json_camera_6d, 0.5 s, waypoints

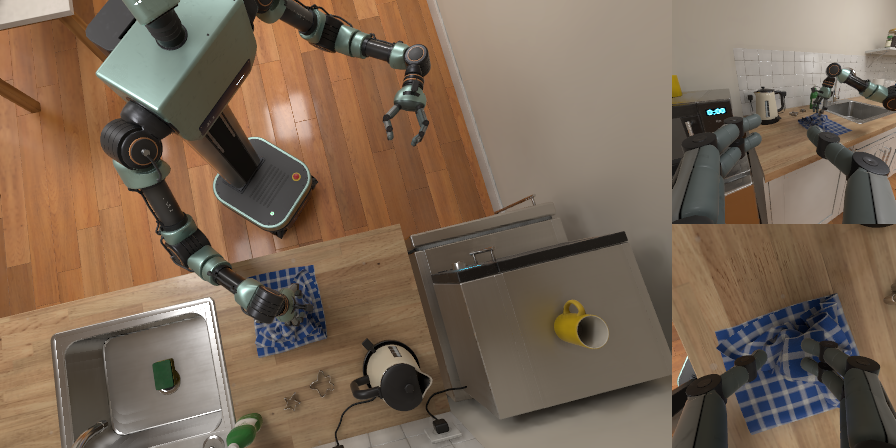R -113 244 1092, 24 22 95, -5 98 -21, 37, tips 0 -27 145, 12 27 147, -12 26 146. L 187 -242 1011, -21 97 -15, -98 -19 10, 50, tips 0 34 145, 12 -33 147, -12 -33 147. Camera 1225, 0 -17 -99
{"right": {"position": [-0.113, 0.244, 1.092], "rotation": [0.969, 0.000, -0.248, -0.054, 0.976, -0.211], "gripper": 0.037, "thumb": [0.000, -0.027, 0.145], "index": [0.012, 0.027, 0.147], "middle": [-0.012, 0.026, 0.146]}, "left": {"position": [0.187, -0.242, 1.011], "rotation": [-0.070, -0.172, -0.983, -0.976, -0.193, 0.104], "gripper": 0.050, "thumb": [0.000, 0.034, 0.145], "index": [0.012, -0.033, 0.147], "middle": [-0.012, -0.033, 0.147]}}

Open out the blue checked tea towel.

{"right": {"position": [-0.110, 0.175, 1.121], "rotation": [0.949, 0.089, -0.302, -0.148, 0.973, -0.179], "gripper": 0.018, "thumb": [0.000, -0.014, 0.142], "index": [0.012, 0.017, 0.145], "middle": [-0.012, 0.017, 0.144]}, "left": {"position": [0.187, -0.243, 1.011], "rotation": [-0.070, -0.172, -0.983, -0.976, -0.193, 0.103], "gripper": 0.050, "thumb": [0.000, 0.034, 0.145], "index": [0.012, -0.033, 0.147], "middle": [-0.012, -0.033, 0.147]}}
